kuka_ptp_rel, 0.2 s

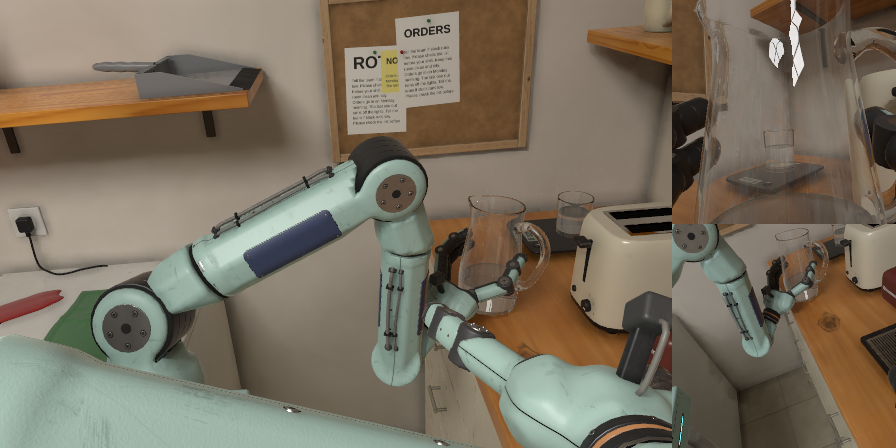R joints 2 7 -3 110 30 81 -24, 516 -91 339, 13 92 -37, 91 -26 -33, 152, tips 0 -92 177, 15 90 178, -15 90 178. L joints -4 60 -29 122 148 150 -145, 641 472 124, 72 57 40, 62 -79 0, 99, tips 0 63 176, 15 -58 178, -15 -60 178. Torso joints 506. Camera 356 -439 642, -1 90 -43, 100 -3 -8

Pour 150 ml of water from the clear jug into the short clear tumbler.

R: PTP_REL {A1 -0.05, A2 0.17, A3 0.02, A4 -0.14, A5 0.02, A6 -0.07, A7 0.10}
L: PTP_REL {A1 0.45, A2 1.12, A3 0.96, A4 -1.10, A5 1.19, A6 0.42, A7 -0.76}
L: GRIP(84.3)
